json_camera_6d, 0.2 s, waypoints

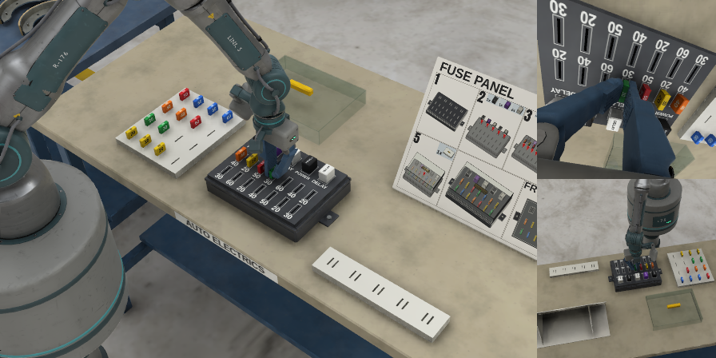R 10 -20 1669, 5 70 71, -76 -44 48, 8. Base. Camera 1221, -8 -71 -70
{"arm": {"position": [0.010, -0.020, 1.669], "rotation": [-0.652, 0.565, -0.505, -0.756, -0.440, 0.484], "gripper": 0.008}, "base": [0.000, 0.000, 0.000]}

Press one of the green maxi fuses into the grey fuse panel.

{"arm": {"position": [0.010, -0.012, 1.677], "rotation": [-0.653, 0.563, -0.507, -0.756, -0.442, 0.483], "gripper": 0.000}, "base": [0.000, 0.000, 0.000]}
